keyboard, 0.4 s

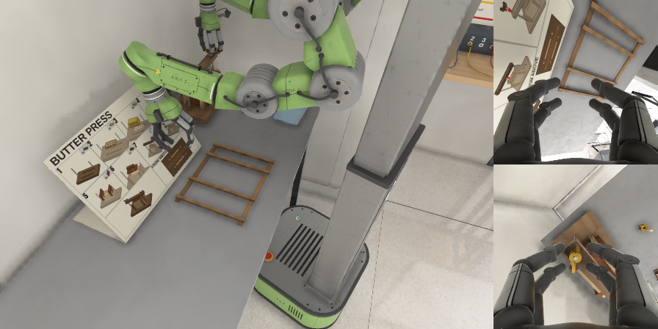R -138 649 1217, 0 100 0, 53 0 -85, 32, tips 19 -23 146, 18 25 146, -18 24 147, -18 -24 146. L -194 658 694, 26 96 -10, 97 -26 -2, 46, tips 18 30 146, 18 -31 147, -18 -31 146, -18 31 146. Base. Camera 819, 0 74 68, 100 0 0

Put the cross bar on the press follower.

R> x14 thumb 0 6 0 index 0 -5 0 middle 0 -6 0 ring 0 5 0
